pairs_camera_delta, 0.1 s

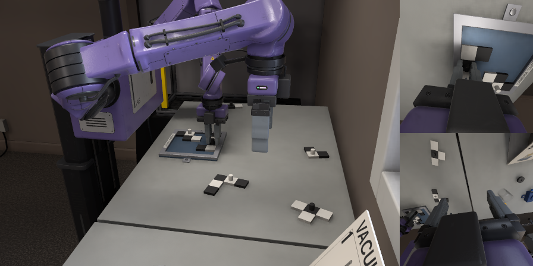R 121 0 706, 4 90 43, -24 42 -87, 94. L 45 23 1230, 4 90 43, -95 -9 28, 20. Base. Camera 1423, -4 -90 -43

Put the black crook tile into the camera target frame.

R: position x=+0 y=+0 z=+0 rotation rx=+0.0 ry=+0.0 rz=+0.0 | L: position x=+1 y=-19 z=-3 rotation rx=+0.1 ry=+0.0 rz=+0.1 grip=+7 | base forward=+0 left=+0 turn_left=+0.0
